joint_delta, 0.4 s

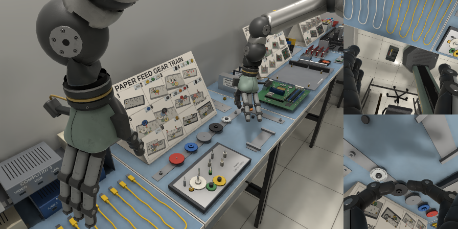R joints 105 71 -119 121 -65 1 7, 432 -317 884, 6 18 -98, -66 75 9, 17, tips 0 -18 129, 23 103 129, 0 16 131, -23 102 129. L joints -18 145 18 113 -55 42 -125, 474 340 1121, 0 0 -100, 0 -100 0, 126, tips 0 76 145, 23 -74 147, 0 -74 147, -23 -74 147. Torso joints 729. Base. Camera 233 533 1426, 44 -71 -55, -87 -49 -5

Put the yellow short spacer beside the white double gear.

R498610517447499494504499t500500500i500501499m500500500r500500500 L499501500499500500500500 B500500500
